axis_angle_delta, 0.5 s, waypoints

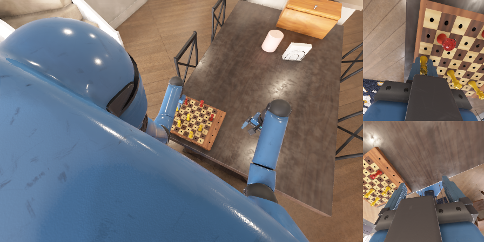R 531 -11 206, 0 0 -100, 0 -100 0, 94. L 442 435 59, 0 0 -100, 29 -96 0, 19. Camera 75 43 912, 32 31 -89, 69 -72 0

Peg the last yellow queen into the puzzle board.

right position: 0.0 0.1 0.0; rotation: -0.74 0.65 0.18 0.1
left position: -0.1 0.0 0.0; rotation: -0.42 -0.22 -0.88 0.4; gripper: 4.2
